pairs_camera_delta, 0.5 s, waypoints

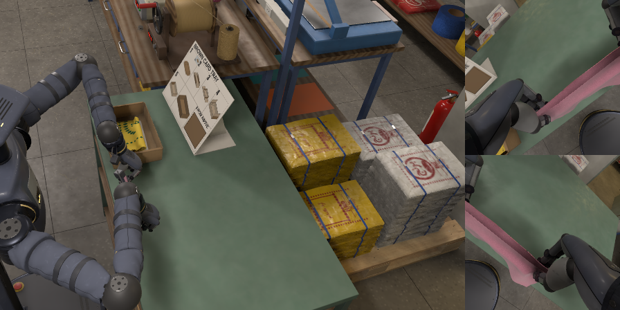R -302 232 1541, -40 69 60, 80 -5 60, 0, tips 16 30 124, 23 46 124, 5 45 124, -10 43 56, -22 41 51. L -375 91 1668, -38 73 56, -89 -11 -45, 0, tips 14 -34 125, 26 -47 125, 2 -48 124, -10 -43 56, -22 -41 51. Base. Camera 2270, 11 -69 -72

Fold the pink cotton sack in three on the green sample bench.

R: position x=-82 y=+22 z=-24 rotation rx=-4.0 ry=-7.0 rz=+6.2 grip=-1 thumb thumb_x=+2 thumb_y=+22 thumb_z=-8 index index_x=-3 index_y=-9 index_z=-4 middle middle_x=+0 middle_y=-9 middle_z=-5 ring ring_x=+0 ring_y=+0 ring_z=+0 little little_x=+1 little_y=-1 little_z=+1 | L: position x=-82 y=+21 z=-23 rotation rx=-3.7 ry=-6.8 rz=+6.2 thumb thumb_x=+4 thumb_y=-26 thumb_z=-10 index index_x=-6 index_y=+10 index_z=-4 middle middle_x=+3 middle_y=+9 middle_z=-5 ring ring_x=+0 ring_y=+0 ring_z=+0 little little_x=+0 little_y=+0 little_z=+0 | base forward=+0 left=+0 turn_left=+0.0
